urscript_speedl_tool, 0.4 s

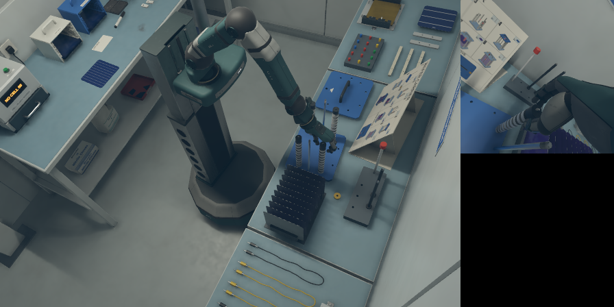R 160 1331 813, 1 100 0, 82 -1 -58, 37, tips 15 21 124, 23 73 126, 6 73 126. Base. Camera 1564, -14 85 52, 99 16 0

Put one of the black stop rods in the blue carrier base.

speedl(in_tool([-0.004, 0.009, -0.073, 0.00, 0.01, 0.02]), a=5)
rq_move(159)
set_thumb([0.000, 0.002, 0.000])
set_index([0.000, -0.005, 0.000])
set_middle([0.002, -0.002, 0.000])
set_base([0.000, 0.000, 0.000])
